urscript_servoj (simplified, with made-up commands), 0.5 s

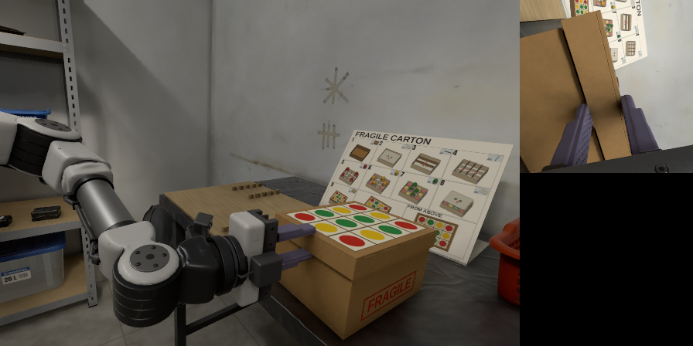R joints -14 74 105 90 18 -78 -14, 894 -299 114, 100 -5 -3, 3 0 100, 31. Torso joints 597. Base. Camera 615 -549 302, 58 78 -22, 81 -58 6
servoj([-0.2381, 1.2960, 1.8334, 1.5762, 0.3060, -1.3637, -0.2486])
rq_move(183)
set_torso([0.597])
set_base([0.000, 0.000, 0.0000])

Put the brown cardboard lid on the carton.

servoj([-0.2323, 1.2867, 1.8413, 1.5648, 0.3244, -1.3660, -0.2594])
rq_move(255)
